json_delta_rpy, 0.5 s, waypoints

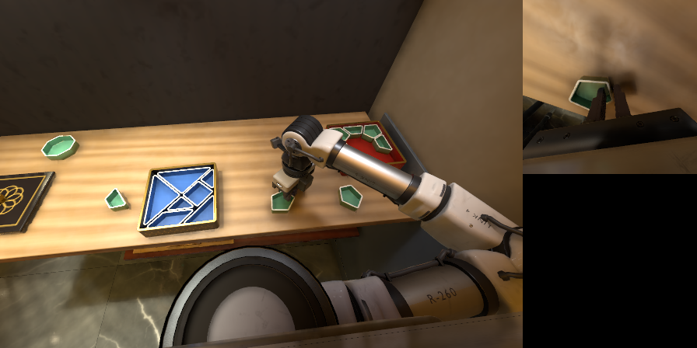R 544 -121 27, 0 0 -100, 63 -78 0, 15. Base. Head -6 54. Camera 243 -8 551, 59 -6 -81, -10 -99 0

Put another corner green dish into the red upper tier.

{"arm": {"position": {"x": 0.9, "y": -0.2, "z": -4.4}, "rotation": {"roll": 0.1, "pitch": 0.0, "yaw": 0.4}}}
